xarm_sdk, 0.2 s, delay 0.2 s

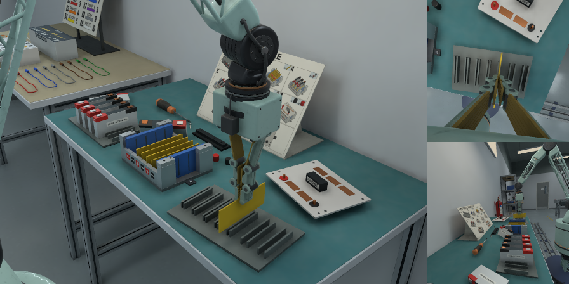R -54 -554 104, 0 -1 -100, -99 -16 0, 2. Camera -680 3 668, 71 -53 -46, -60 -80 0
arm.set_servo_cartesian([-54.2, -554.5, 103.9, 180.0, -0.3, -81.0])
arm.set_gripper_position(9)

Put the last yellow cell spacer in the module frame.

arm.set_servo_cartesian([-4.4, -555.6, 174.9, 180.1, -0.5, -81.7])
arm.set_gripper_position(0)
